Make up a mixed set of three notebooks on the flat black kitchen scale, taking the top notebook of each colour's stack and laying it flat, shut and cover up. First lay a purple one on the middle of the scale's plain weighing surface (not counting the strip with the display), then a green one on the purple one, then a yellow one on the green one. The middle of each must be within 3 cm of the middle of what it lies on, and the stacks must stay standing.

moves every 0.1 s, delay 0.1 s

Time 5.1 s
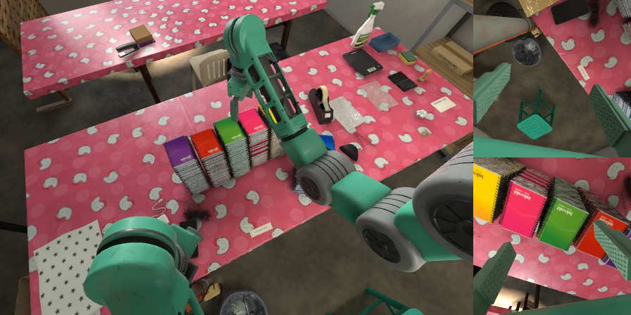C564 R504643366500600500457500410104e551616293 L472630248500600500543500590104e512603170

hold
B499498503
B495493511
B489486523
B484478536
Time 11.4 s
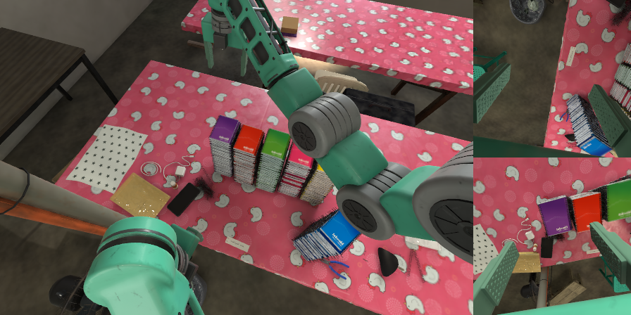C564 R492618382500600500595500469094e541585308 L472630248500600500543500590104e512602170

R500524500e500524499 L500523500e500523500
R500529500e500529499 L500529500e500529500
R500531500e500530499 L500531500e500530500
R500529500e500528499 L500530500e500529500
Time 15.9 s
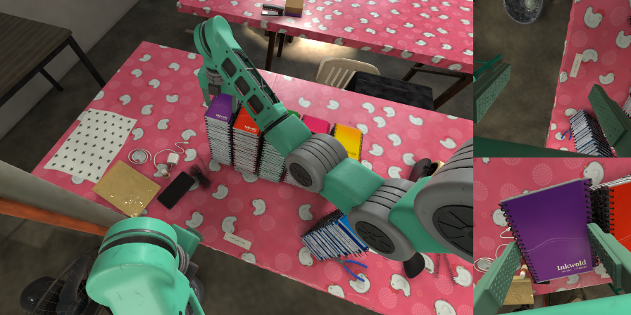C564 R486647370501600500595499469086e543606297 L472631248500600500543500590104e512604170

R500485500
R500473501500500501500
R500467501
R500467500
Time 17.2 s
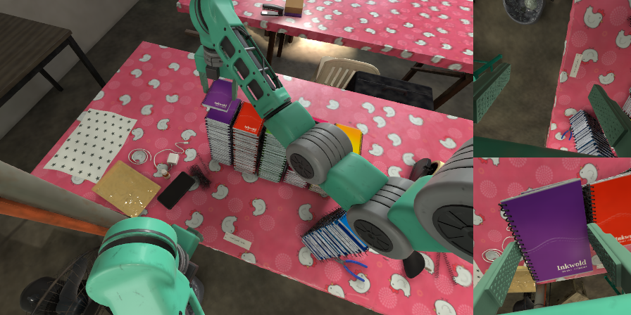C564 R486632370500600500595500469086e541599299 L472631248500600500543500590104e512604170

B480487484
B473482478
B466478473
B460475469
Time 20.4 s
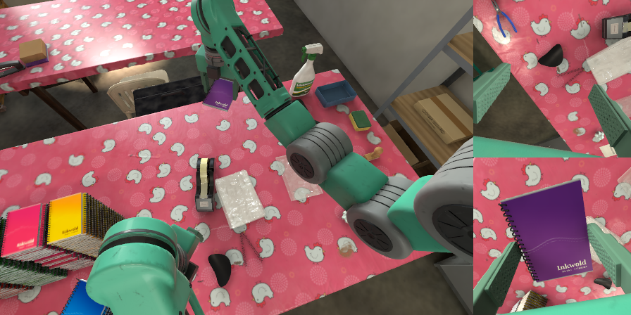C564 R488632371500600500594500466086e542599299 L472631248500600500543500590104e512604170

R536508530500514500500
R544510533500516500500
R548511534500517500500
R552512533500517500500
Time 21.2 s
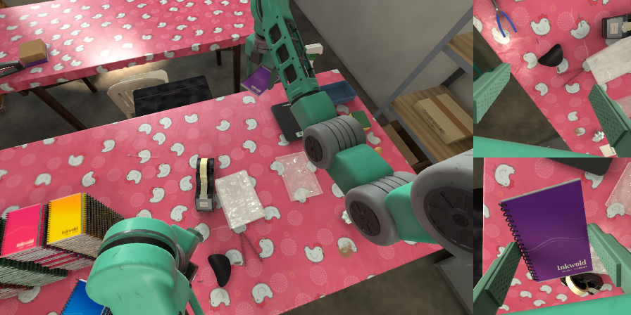C564 R522640395500600500573500431086e553603308 L472631248500600500543500590104e512604170

R558511522500517499500
R559511519501517499500
R560512517500517500500
R559514514500517500500
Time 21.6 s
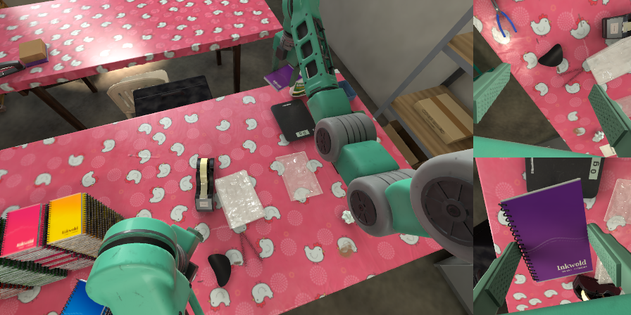C564 R544645403500600500555500416086e560604312 L472631248500600500543500590104e512604170

R557519512500516500500
R546532509501514499500
R533546505501511499500
R516556502500508500500
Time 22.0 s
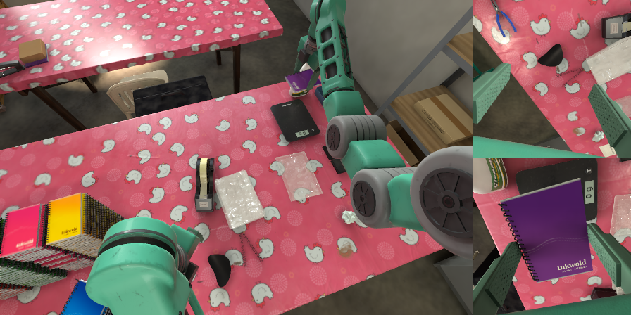C564 R565654407500600500537500407086e568607314 L472631248500600500543500590104e512604170

R506560500500506500500
R500562500
R498563500
R498561500
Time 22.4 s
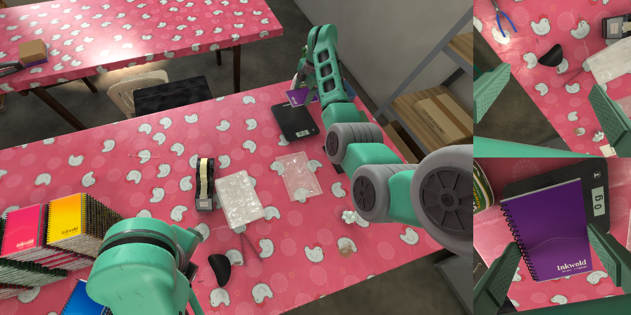C564 R568677407500600499530499405086e569612313 L472631248500600500543500590104e512604170

R498556500
R498548500
R498538500
R498526501
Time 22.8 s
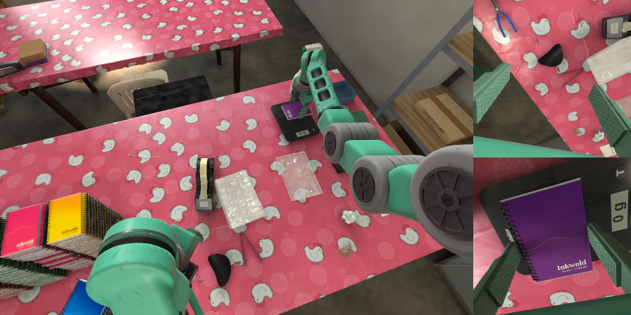C564 R568697407500600499530499405086e569615315 L472631248500600500543500590104e512604170

R499517501
R499508500
hold
hold
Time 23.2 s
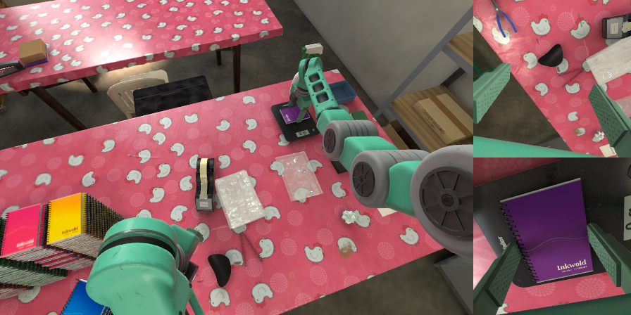C564 R567703408500600500530500405086e569614317 L472631248500600500543500590104e512604170

hold
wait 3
R500502500
R500504500
R499506500
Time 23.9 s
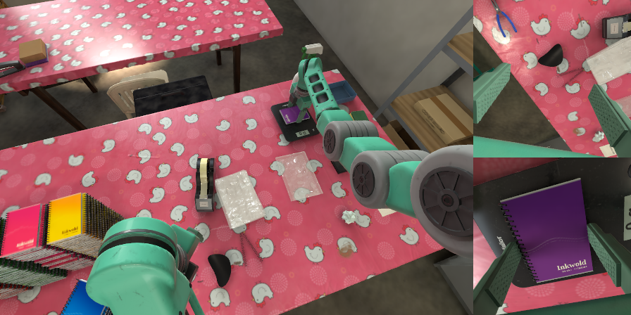C564 R567704407500600500531500405086e569615316 L472631248500600500543500590104e512604170

R499505500
R499504501
R500503501
R500503500
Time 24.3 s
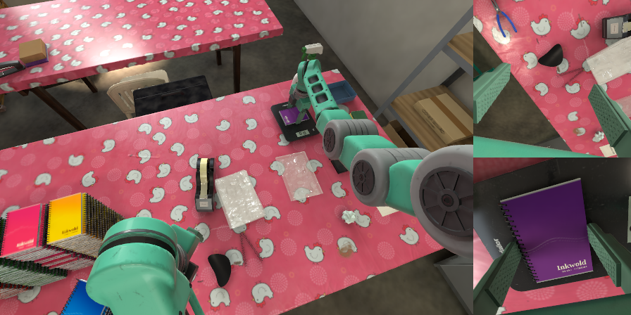C564 R567706407500600500530500405086e569614317 L472631248500600500543500590104e512604170

R500504499
R500504499
R500500500
hold
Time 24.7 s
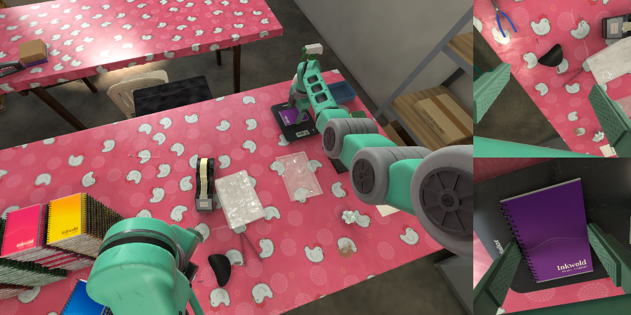C564 R567706408500600500530500405086e569614318 L472631248500600500543500590104e512604170

hold
hold
hold
hold
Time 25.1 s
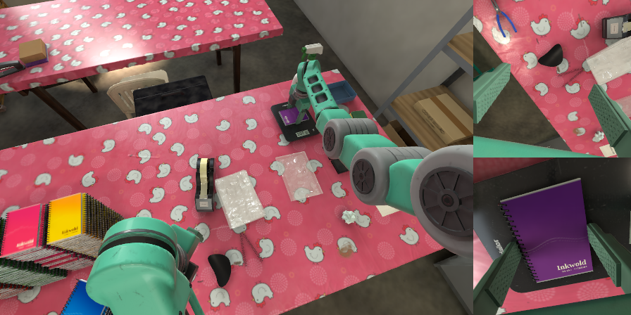C564 R567706408500600500530500405086e569614318 L472631248500600500543500590104e512604170

R500500499500500500514
R500500499500500500507
hold
hold
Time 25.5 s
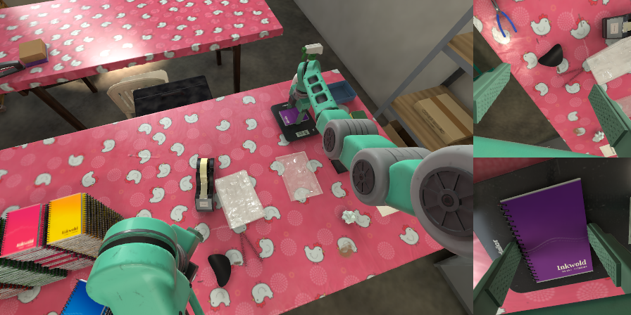C564 R567706407500600500530500405086e569614317 L472631248500600500543500590104e512604170

hold
hold
hold
R500499500
hold
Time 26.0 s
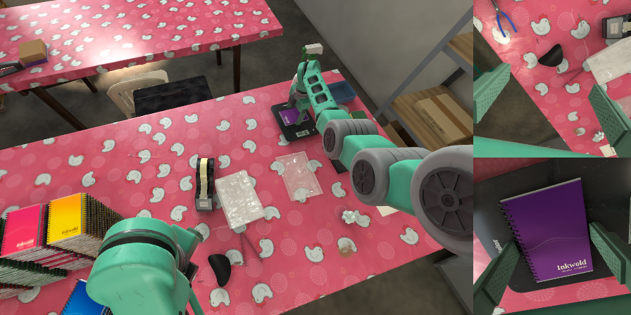C564 R567706407500600500530500405093e569614317 L472631248500600500543500590104e512604170

hold
R500499500
R500496500
R500490500
R500480501
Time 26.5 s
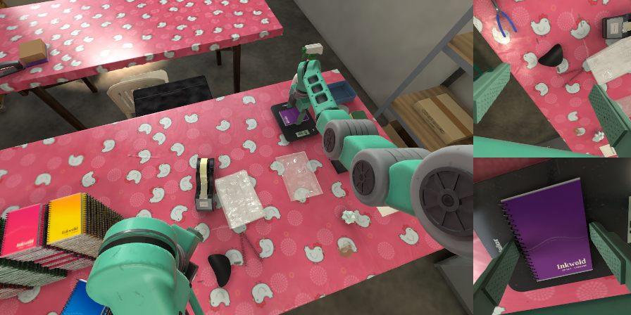C564 R567706407500600500530500405093e569614317 L472631248500600500543500590104e512604170

R499469501
R500457500
R500447500
R500441500
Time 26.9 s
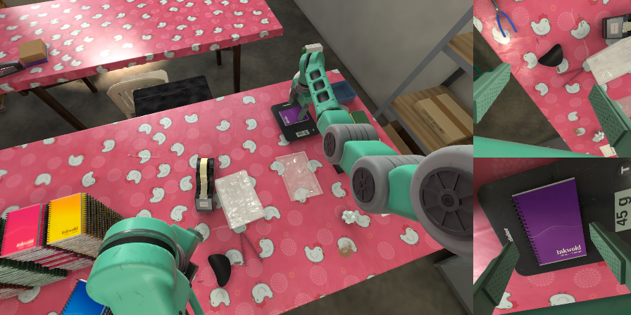C564 R567695407500600500530500405093e569615314 L472631248500600500543500590104e512604170

R500440501
R500440500499499500500
R500440500499498500500
R496440500499494500500
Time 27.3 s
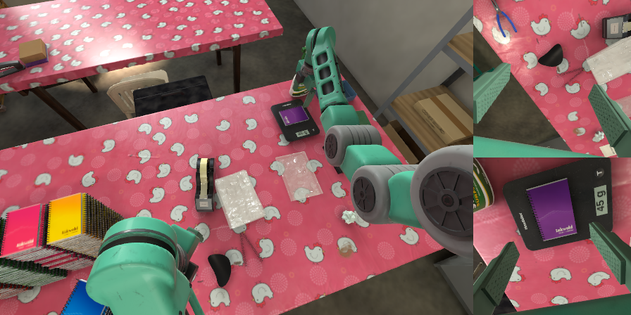C564 R567673407500600501531500405093e569613313 L472631248500600500543500590104e512604170

R490442499499491500500
R476451497499487500500
R462461494499483500500
R450473491499481500500
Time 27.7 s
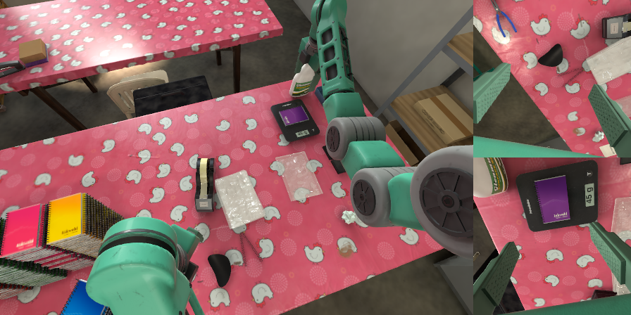C564 R563651407500600500541500409093e568607314 L472631248500600500543500590104e512604170

R446479488500480500500
R445483485500479500500
R445484484500479500500
R445484482499479500500
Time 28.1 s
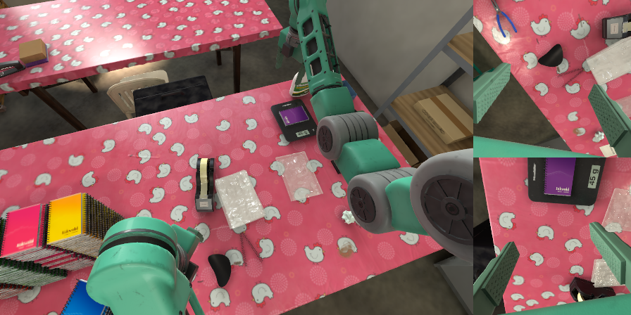C564 R544641403500600501563500422093e561604313 L472631248500600500543500590104e512604170

R447483481499480501500
R452485480499481501500
R457487480500483500500
R466490483500487500500
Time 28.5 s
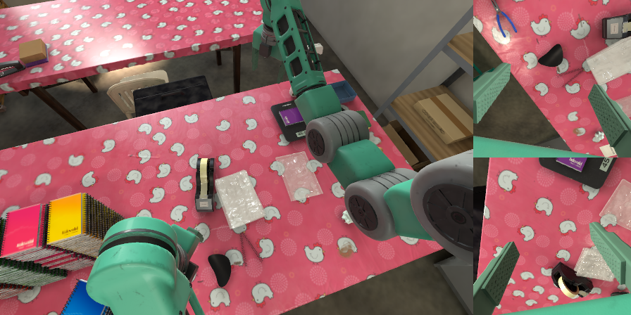C564 R523635395500600500582500442093e553601311 L472631248500600500543500590104e512604170

R475492487500490500500
R486495493
R494497497500497500500
hold
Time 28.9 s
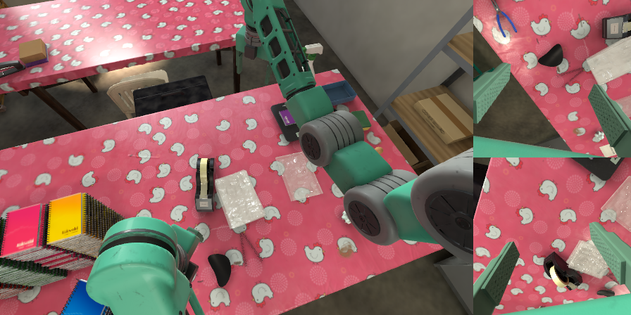C564 R513632390500600500589500455093e550599308 L472631248500600500543500590104e512604170

hold
hold
B503502504
B508506514
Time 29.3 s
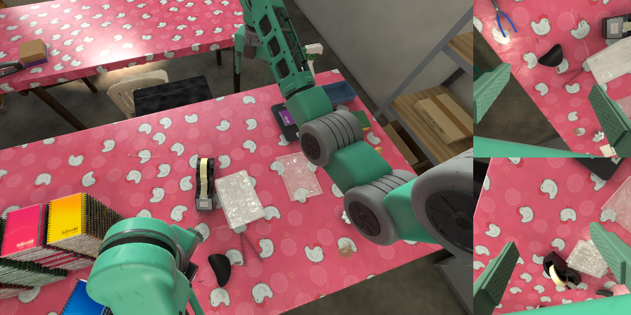C564 R512632390500600500589500455093e550599308 L472631248500600500543500590104e512604170

B515512526
B522518539
B528523549
B533528559
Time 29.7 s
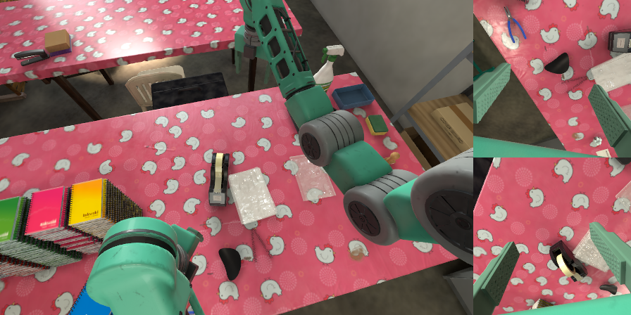C564 R513632390500600500589500455093e553599309 L472631248500600500543500590104e513604171

B538532567
B542536574
B544538578
B545540582
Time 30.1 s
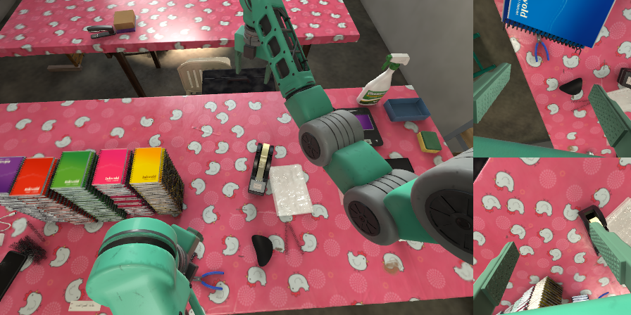C564 R512632390500600500589500455093e555599309 L472631248500600500543500590104e514604172

R500501499 B546540583
B545540582
B544539581
B542537576
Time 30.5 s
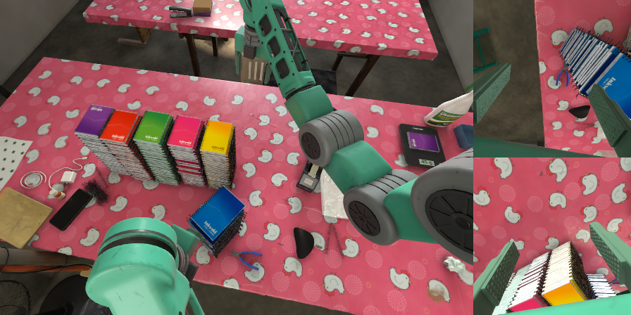C564 R512632390500600500589500455093e555599309 L472631248500600500543500590104e514604172

B539533570
B534529561
B529525553
B524520542
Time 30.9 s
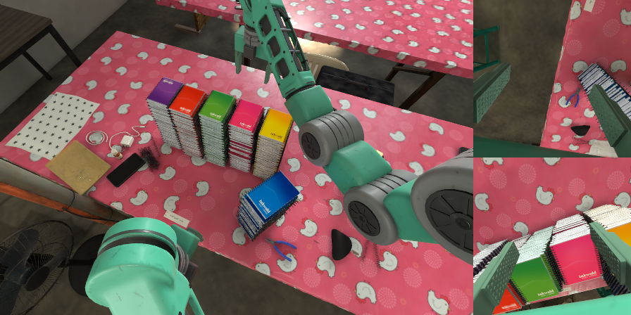C564 R512632390500600500589500455093e553599309 L472631248500600500543500590104e514604171

B518514531
B511508519
hold
hold
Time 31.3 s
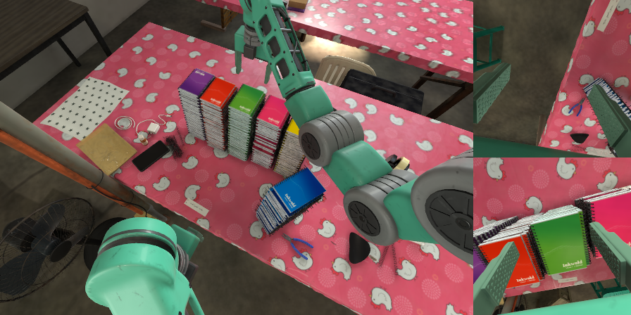C564 R512632390500600500589500455093e550599309 L472631248500600500543500590104e512604170

hold
hold
hold
R497502493
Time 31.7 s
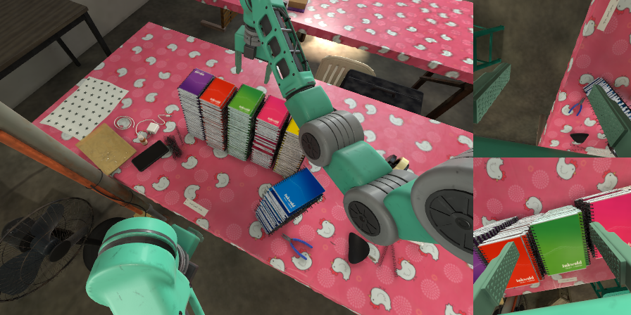C564 R513632390500600500589500455093e550599308 L472631248500600500543500590104e512604170

R493505486
R489510477
R487513475500501500500
R489519478e502512483
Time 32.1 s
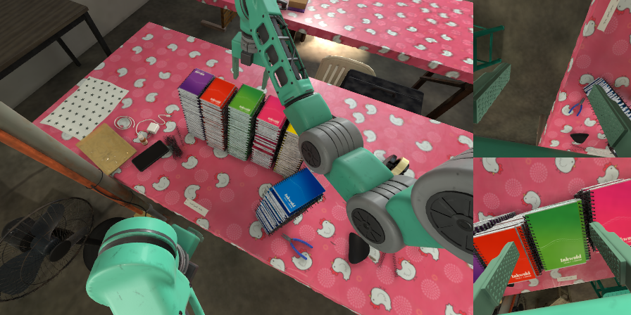C564 R510634384500600500589500455093e550601305 L472631248500600500543500590104e512604170

R492525484e503512486
R496526491e503511490
R498522497
R499516500
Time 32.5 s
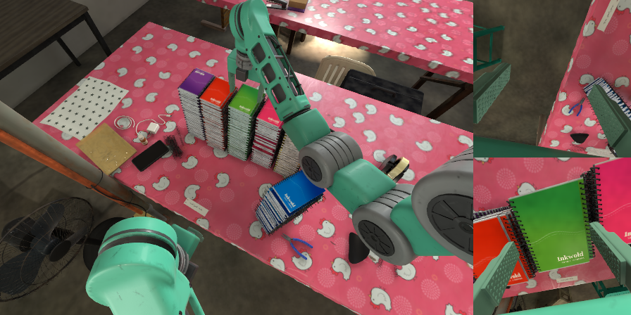C564 R507643379500600500589500454093e550606299 L472631248500600500543500590104e512604170

R500511500
hold
hold
hold
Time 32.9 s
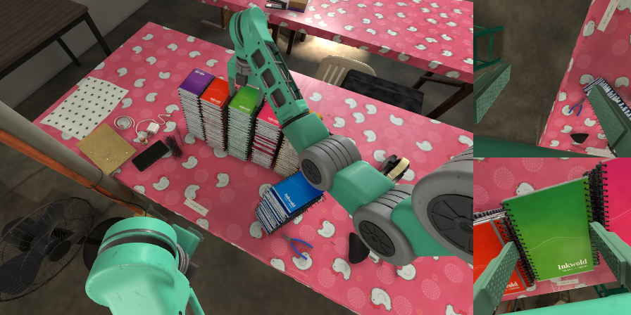C564 R507646379500600500589500454093e551608299 L472631248500600500543500590104e512604170

hold
hold
hold
R501500500
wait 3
R500500500500500500488
hold
R500501500
hold
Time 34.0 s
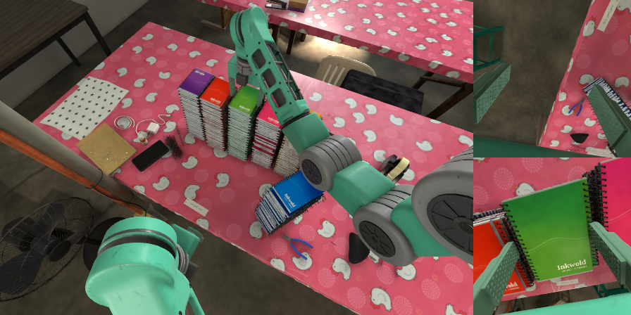C564 R507646379500600500589500454093e551608298 L472631248500600500543500590104e512604170

hold
hold
hold
hold
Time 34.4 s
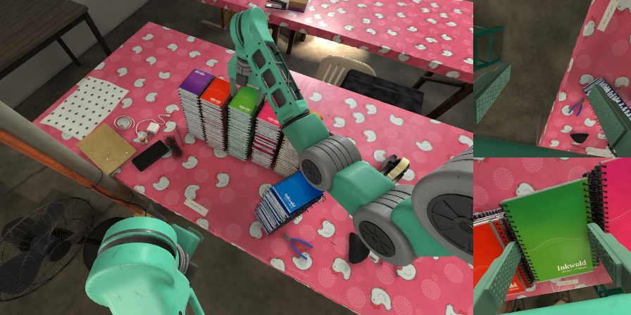C564 R507647379500600500589500454086e551608298 L472631248500600500543500590104e512604170

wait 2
R500492500
R500484500
R500473501
R500467501
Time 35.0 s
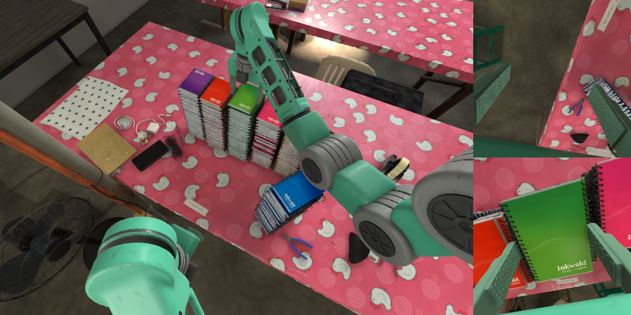C564 R507643379500600500589500454086e551607299 L472631248500600500543500590104e512604170

R500467500
R500474500e499479502 Le500501500
R500486499499500500500
hold
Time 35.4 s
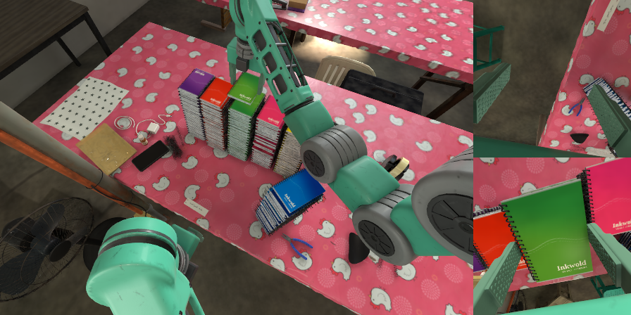C564 R507633379500600500589500454086e550602300 L472632248500600500543500590104e512605170

hold
hold
hold
B498499497
B493495489
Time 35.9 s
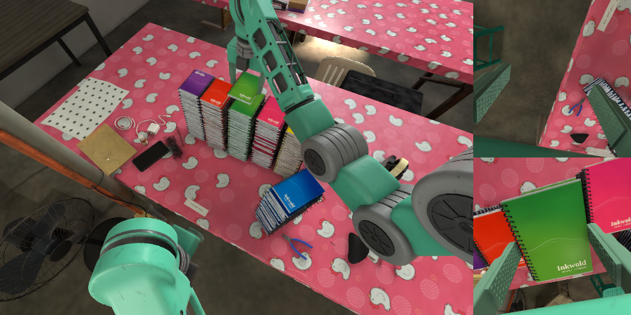C564 R507633379500600500589500454086e550600300 L472632248500600500543500590104e512605170

B486490478
B479484466
B472479454
B465475443
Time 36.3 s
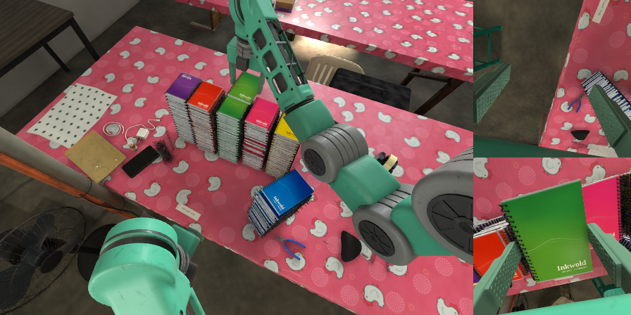C564 R507633379500600500589500454086e550600300 L472632248500600500543500590104e512605170

B460472435
B456470428
B452468423
B449466419
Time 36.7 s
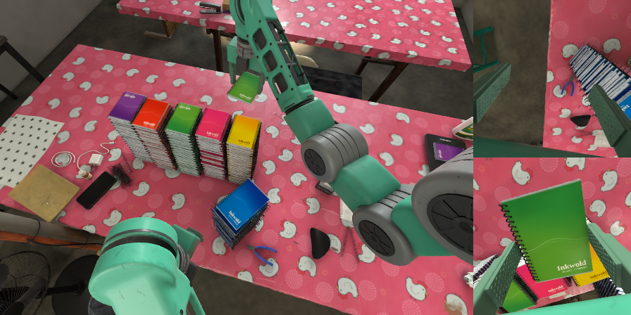C564 R507633379500600500589500454086e550600300 L472632248500600500543500590104e512605170

B448465417
R501500500 B449465417
B450466419
B453468424
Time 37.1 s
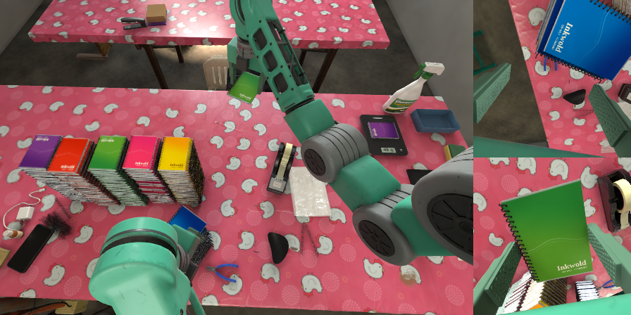C564 R507632379500600500589500454086e550600300 L472632248500600500543500590104e512605170

B456470429
B460473436
B466477445
B473481455
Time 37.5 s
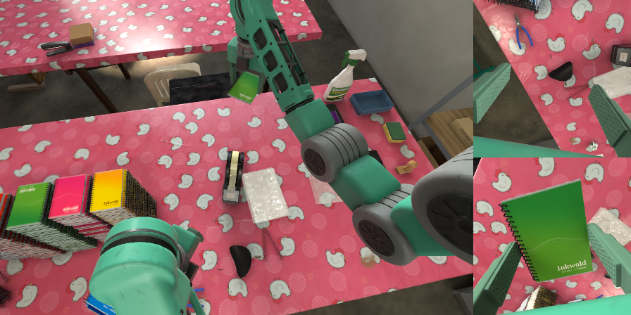C564 R507632379500600500589500454086e550600300 L472632248500600500543500590104e512605170

B481486467
B488491479
B495496491
hold
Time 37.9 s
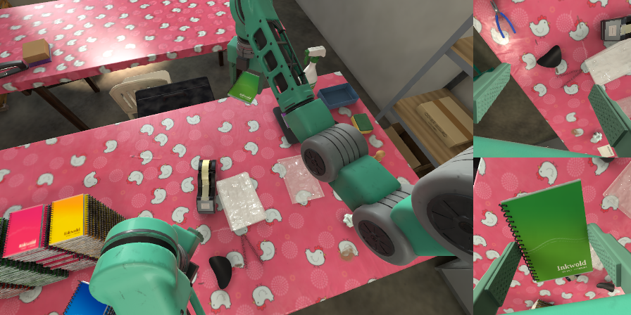C564 R507632379500600500589500454086e550600300 L472632248500600500543500590104e512605170

hold
hold
hold
R507507505500503500500
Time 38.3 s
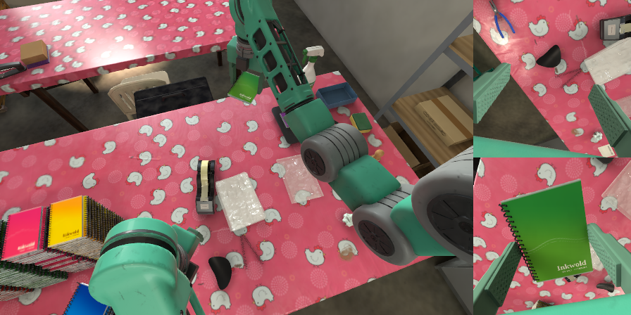C564 R507632379500600500589500454086e550600300 L472632248500600500543500590104e512605170

R514516509500506500500
R523526515500509500500
R529531518500511500500
R534536520500513500500
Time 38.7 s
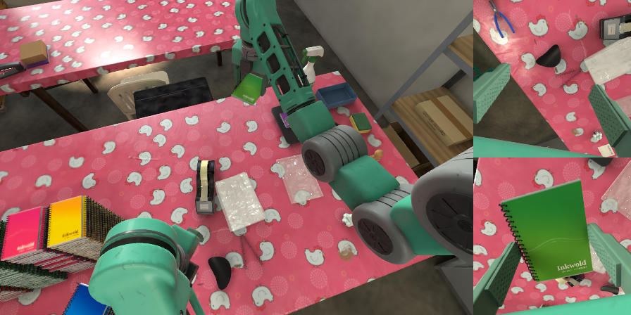C564 R512638382500600499586500449086e552603301 L472632248500600500543500590104e512605170

R537539521501515500500
R539540520501515500500
R539541519501515500500
R540540518501515500500
